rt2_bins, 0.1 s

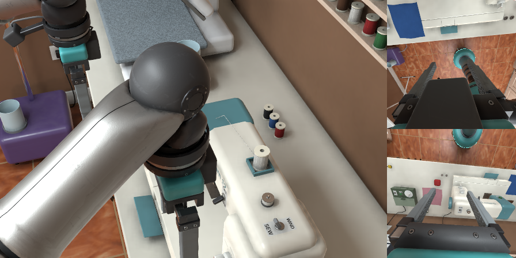R 434 -160 455, 0 0 -100, 0 100 0, 80. L 358 180 396, 0 0 -100, 0 -100 0, 80. Camera 362 -471 935, 21 69 -69, 96 -29 -1

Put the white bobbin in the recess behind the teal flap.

0 130 130 125 131 124 116 32 128 128 128 128 128 128 0
